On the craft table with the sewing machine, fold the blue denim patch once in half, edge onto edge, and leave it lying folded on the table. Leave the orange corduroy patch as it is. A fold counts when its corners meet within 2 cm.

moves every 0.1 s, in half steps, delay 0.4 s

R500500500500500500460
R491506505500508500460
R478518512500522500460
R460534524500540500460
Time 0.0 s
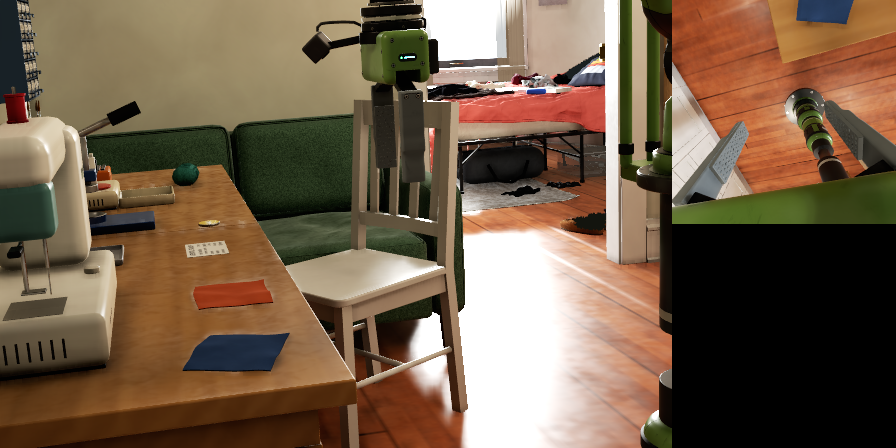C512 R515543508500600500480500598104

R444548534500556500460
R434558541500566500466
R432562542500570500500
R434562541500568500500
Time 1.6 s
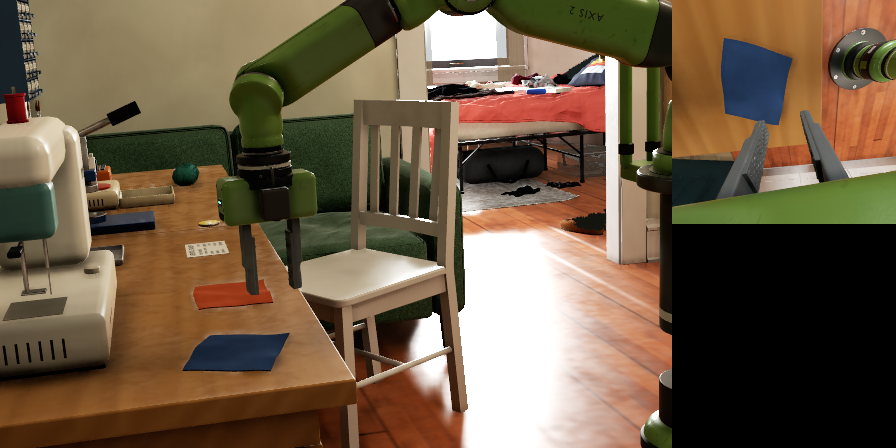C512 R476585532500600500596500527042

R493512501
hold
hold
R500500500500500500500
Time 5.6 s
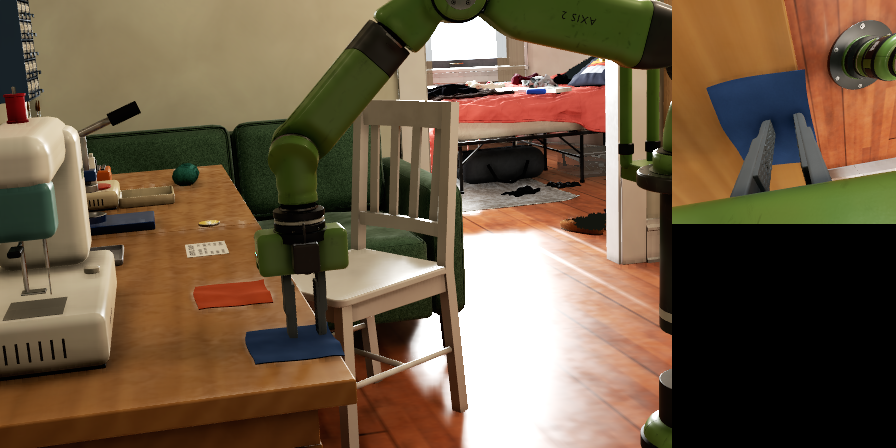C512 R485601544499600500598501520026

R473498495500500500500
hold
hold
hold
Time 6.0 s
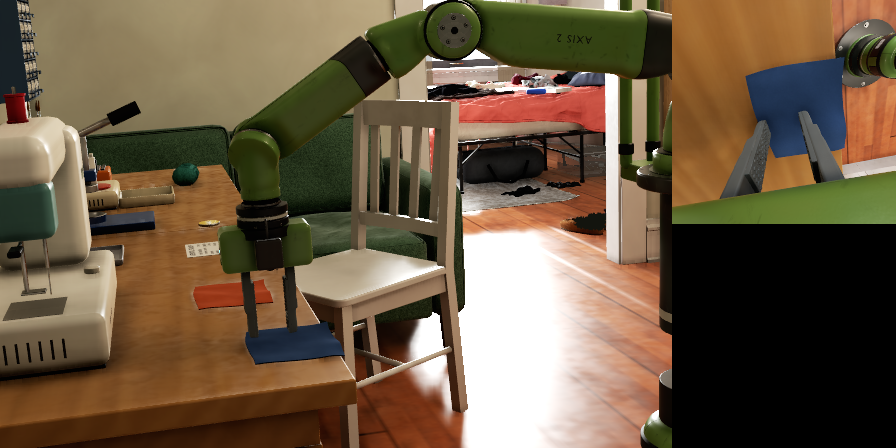C512 R473600541501600500598499520042

R499502499
R499504499500502500500
R499508499
R496508498500502500500
R497510500500502500500
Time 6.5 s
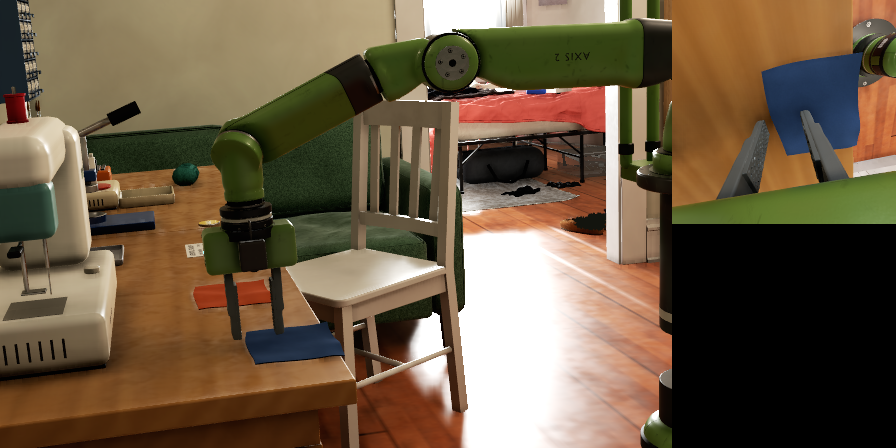C512 R470600541502600500598498520042

R497510500
R500512500
R500512500
R500514500
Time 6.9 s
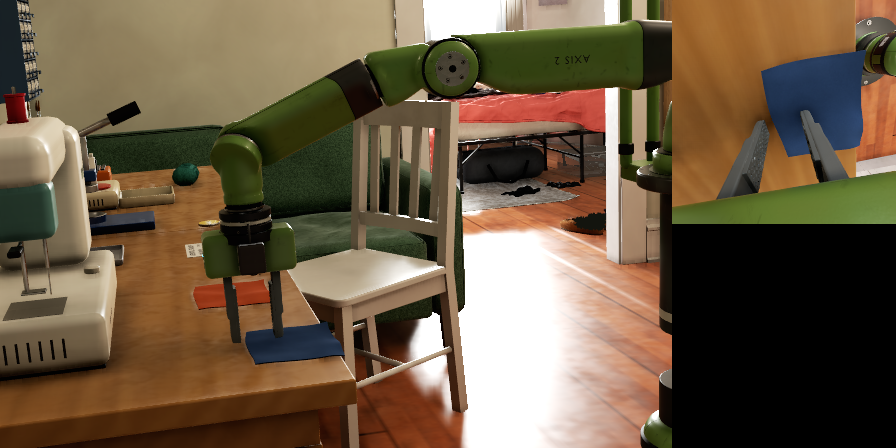C512 R470601540502600500598498519042

R500512500
R500500500
hold
hold
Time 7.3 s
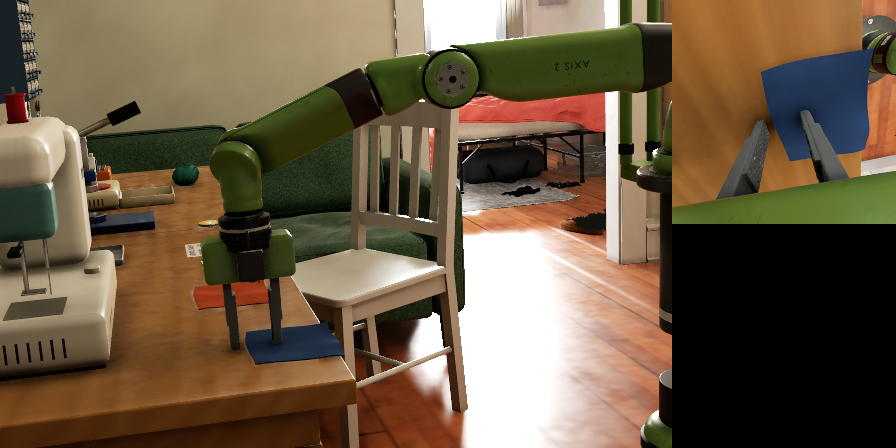C512 R469603540502600500598498518042

hold
hold
hold
R500504500
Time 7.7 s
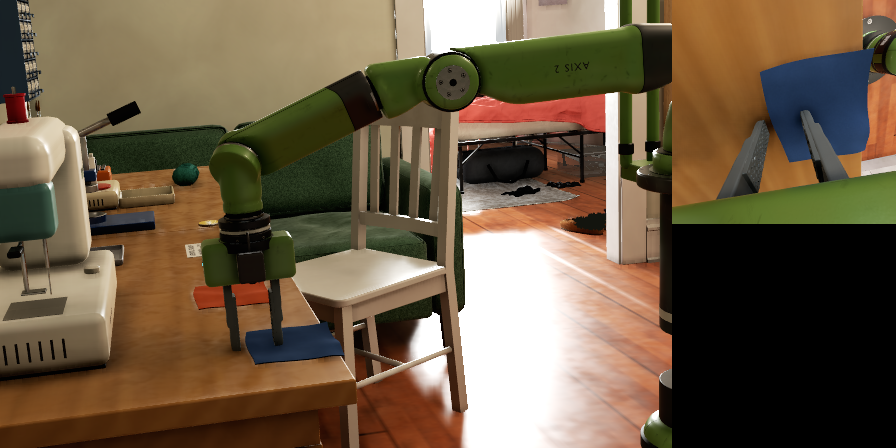C512 R469603540502600500598498518042

R500506500500500500460
R500512500500500500460
R500518500500500500460
R500518500
R500512500
R500494500
R500480500
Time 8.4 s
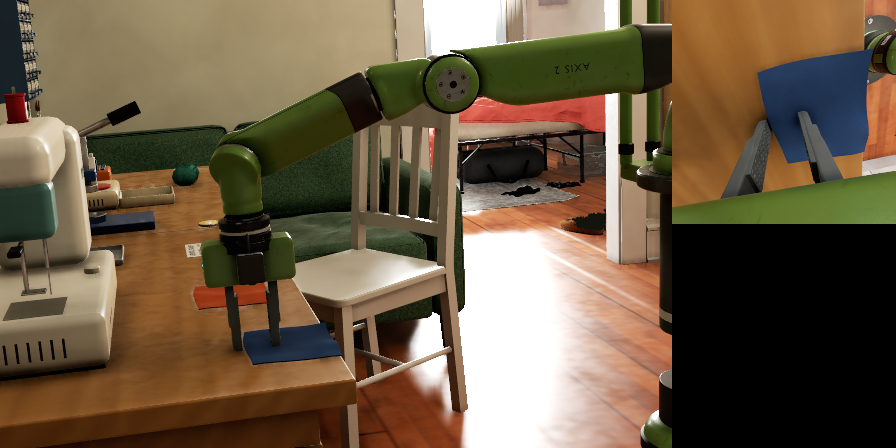C512 R469604540502600500598498518030

R497478500
R500490500
hold
hold
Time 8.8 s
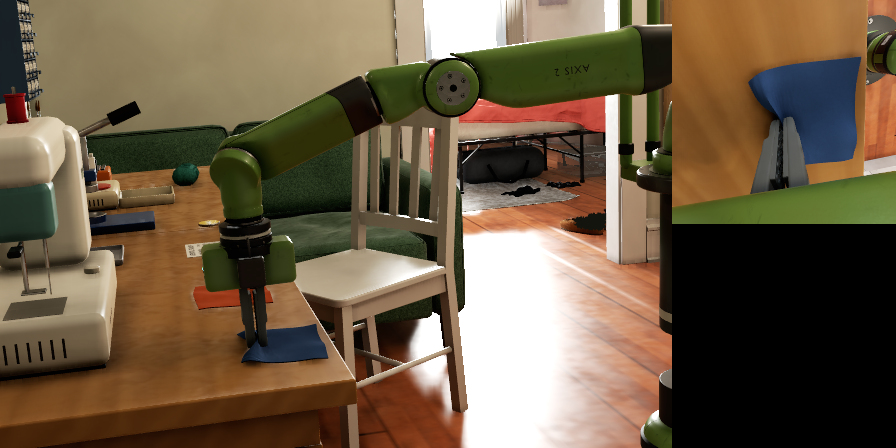C512 R469604540502600500598498518002

hold
R499492499496500507500
R500484497490500515500
R501476499487500521500
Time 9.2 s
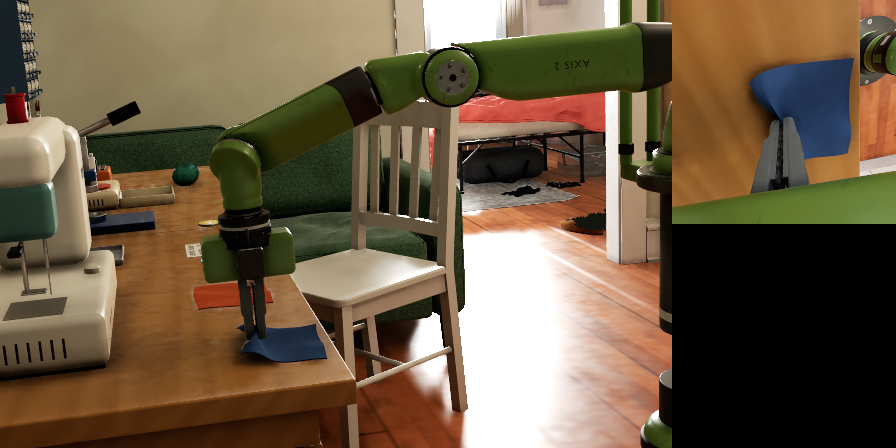C512 R469602540502600500598498518002

R506474497482500522500
R509470497478500526500
R516472499475502529500
R521478499475502529500
R521484499478502526500
